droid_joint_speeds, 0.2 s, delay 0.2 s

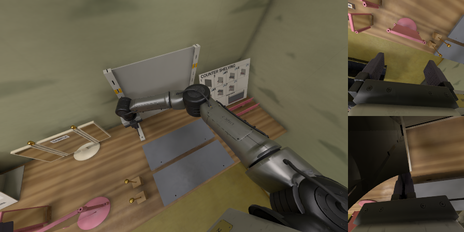R joints 79 12 -98 67 -96 76 -116, 606 -36 129, 0 0 -100, -14 -99 0, 3. L joints -12 121 20 131 117 -76 46, 350 341 409, 0 0 -100, 0 -100 0, 94. Torso joints 381. Head -35 58. Camera 216 -39 736, 43 -30 -85, -57 -82 0

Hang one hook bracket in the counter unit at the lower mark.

[0.00, -0.01, 0.00, -0.04, 0.01, 0.00, -0.03, 1.00, 0.00, 0.00, 0.00, 0.00, 0.00, 0.00, 0.00, 0.00, 0.000, 0.00, 0.00]
